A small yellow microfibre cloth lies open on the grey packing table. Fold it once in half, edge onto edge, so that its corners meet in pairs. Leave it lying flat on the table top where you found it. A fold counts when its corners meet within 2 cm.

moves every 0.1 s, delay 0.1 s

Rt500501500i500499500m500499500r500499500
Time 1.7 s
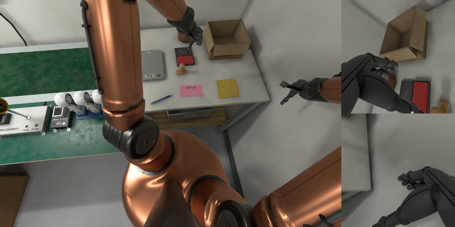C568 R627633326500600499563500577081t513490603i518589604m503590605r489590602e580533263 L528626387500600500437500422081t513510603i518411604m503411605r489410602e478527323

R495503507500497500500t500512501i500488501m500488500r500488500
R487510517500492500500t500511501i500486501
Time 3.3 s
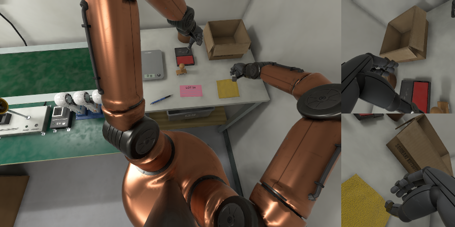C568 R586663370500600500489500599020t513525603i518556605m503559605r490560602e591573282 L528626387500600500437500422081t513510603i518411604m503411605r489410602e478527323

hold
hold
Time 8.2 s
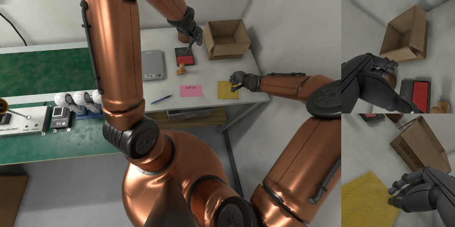C568 R586665361499600504495496600010t511530605i521553605m502553606r489553602e589565280 L528626387500600500437500422081t513510603i518411604m503411605r489410602e478527323

Rt500495499
Rt501498499i498500500
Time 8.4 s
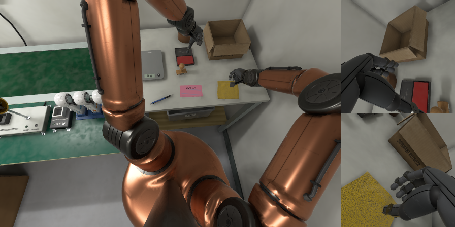C568 R585664362499600500499500600027t510520606i521560605m502559606r489559602e586564282 L528626387500600500437500422081t513510603i518411604m503411605r489410602e478527323

Rm500500499
hold
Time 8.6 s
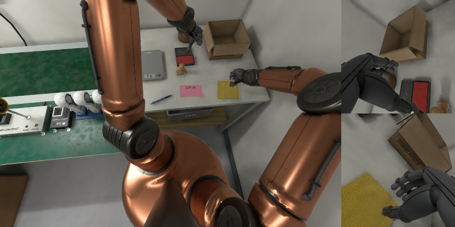C568 R586664362500600500499500600029t510518605i520560605m503560606r489560602e586564283 L528626387500600500437500422081t513510603i518411604m503411605r489410602e478527323

R500506504500501500500t501500500
R500516512i499500501
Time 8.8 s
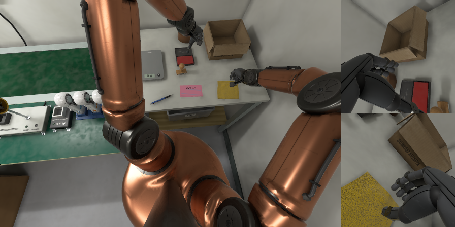C568 R586664362500600500499500600029t511518605i519560605m503560605r489560602e586564283 L528626387500600500437500422081t513510603i518411604m503411605r489410602e478527323

R499522516500501500500t501501500
R499524515500502499500t501501500m501500500
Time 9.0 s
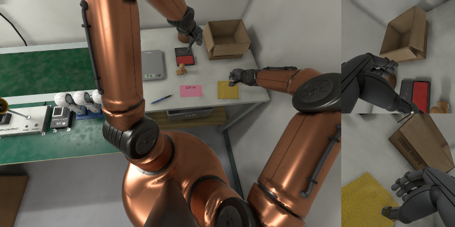C568 R586667365500600500500500600029t511518605i519560605m503560605r489560602e585568285 L528626387500600500437500422081t513510603i518411604m503411605r489410602e478527323

R500521510
R500516505
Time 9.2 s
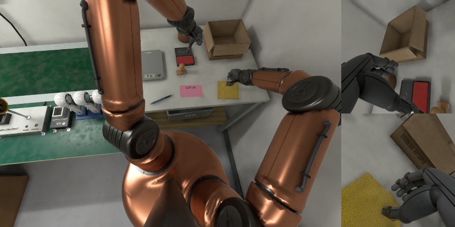C568 R585672368500600500501500600029t512518605i518560606m503560605r489560602e583573287 L528626387500600500437500422081t513510603i518411604m503411605r489410602e478527323

R500510502
R500506501
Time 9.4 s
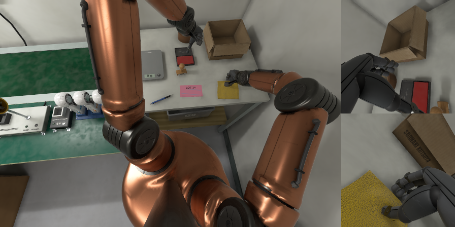C568 R585676369500600500501500600029t512519605i518560606m504560605r489560602e583577288 L528626387500600500437500422081t513510603i518411604m503411605r489410602e478527323

Rt501502500
R500505499t501504500i500498500m500499500r500498500
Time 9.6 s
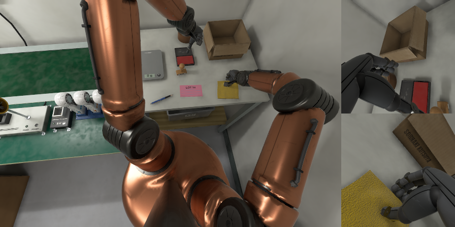C568 R586676370501600500501500600030t512517605i518560606m504560605r489560602e583578289 L528626387500600500437500422081t513510603i518411604m503411605r489410602e478527324

R500504498t501508498i499496499r500494500
R499504497t502517496i499491498m500496499r500494500
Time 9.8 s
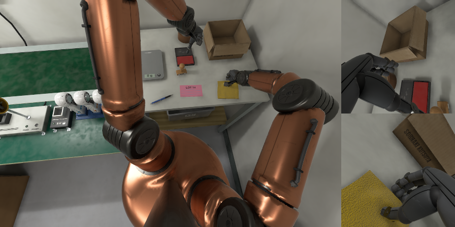C568 R586676370501600500501500600030t512517605i518560606m504559605r489560602e583578289 L528626387500600500437500422081t513510603i518411604m503411605r489410602e478527324

R499504496t503525492i499487496m500493498r500495500
R499503496t503521493i500489497
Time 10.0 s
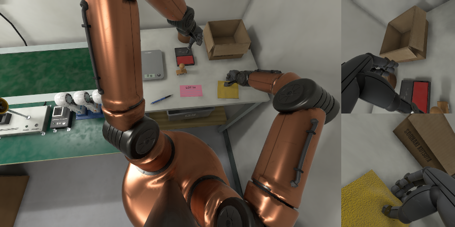C568 R585676369501600500501500600022t512523604i517556605m504558605r489555602e583578289 L528626387500600500437500422081t513510603i518411604m503411605r489410602e478527324

R500501496t502514495i500492497m500495498r500497500
R500501496i500492498m500496499r500497500
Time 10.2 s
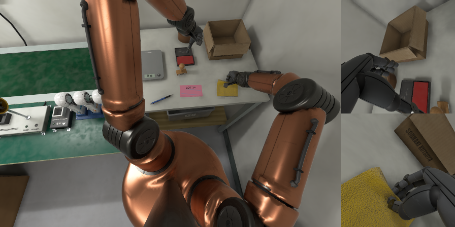C568 R585677369500600500501500600004t514535600i517550603m504554604r489553602e583577289 L528626387500600500437500422081t513510603i518411604m503411605r489410602e478527323

R500502496t501510496m500496499
R500502496t501511496i500490497m500496499r500497500
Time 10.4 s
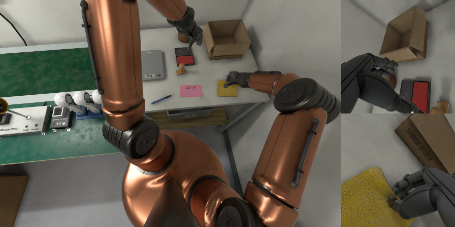C568 R585677368500600500501500600003t514536600i517551603m504552603r489552602e583577288 L528626387500600500437500422081t513510603i518411604m503411605r489410602e478527323

R500503495m500496499
R500503495t501512495i499489497m500495499r500498500
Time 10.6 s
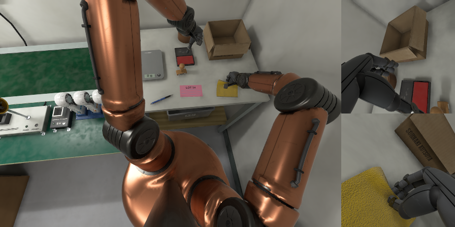C568 R585677367501600501501499600002t514536601i518551604m504552603r489550602e583576288 L528626387500600500437500422081t513510603i518411604m503411605r489410602e478527323

Rr500498500
R499504497i499488496m500495499
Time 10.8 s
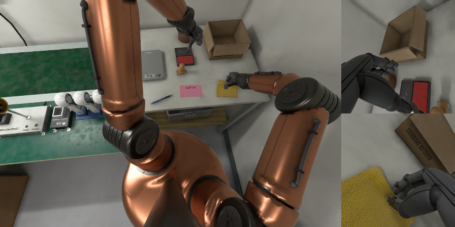C568 R585677367501600501501499600002t514537601i518551604m504551604r489549602e583576288 L528626387500600500437500422081t513510603i518411604m503411605r489410602e478527323

Rt501513495i500488496m500495499r500498500
Rt501513494
Rt501514494i500487496m500495498r500498500
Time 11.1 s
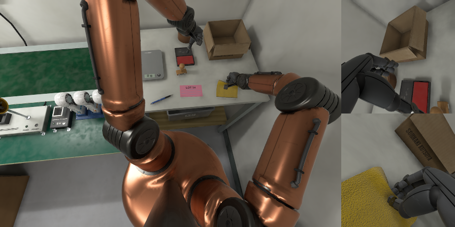C568 R585677367501600501501499600002t514536601i518551605m503550604r489547603e583576288 L528626387500600500437500422081t513510603i518411604m503411605r489410602e478527323

Rm500494498 L500500500
hold
R500500500500500500500t501515493i498486495m501494498r500499500
R500496498499500500500
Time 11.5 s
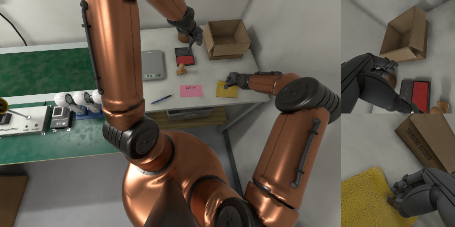C568 R585676367501600501501499600001t514536602i519550605m503549605r489546603e583576288 L528626387500600500437500422081t513510603i518411604m503411605r489410602e478527323

R499489495499500501500t501516493m501494498r500499500
R499483491501499501500
